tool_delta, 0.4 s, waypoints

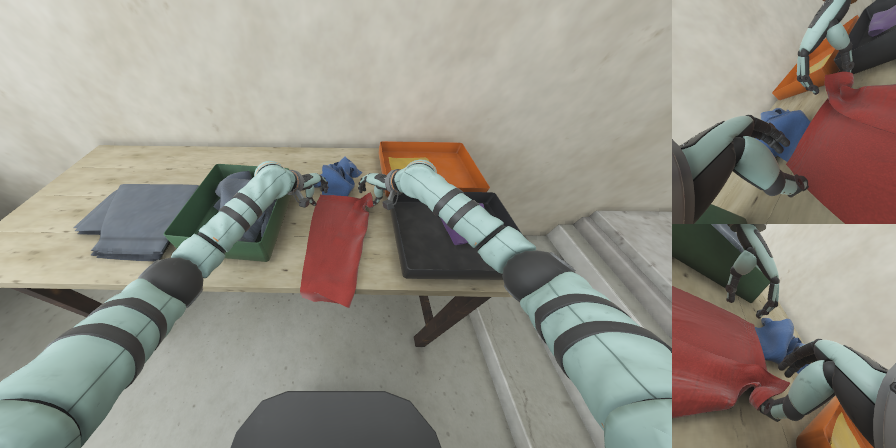R 101 483 522, -14 97 19, -59 -24 77, 44, tips 13 11 104, 18 68 105, 3 67 105. L -53 485 524, 21 97 16, -52 25 -82, 44, tips 13 -11 105, 18 -67 105, 4 -67 105. Base. Head 0 40. Camera 1327, 0 76 64, 100 0 0

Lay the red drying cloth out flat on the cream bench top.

R503475381498497516501t500500500i500500500m500500500 L504526377502488491501t500500500i500500500m500500500 B500500500
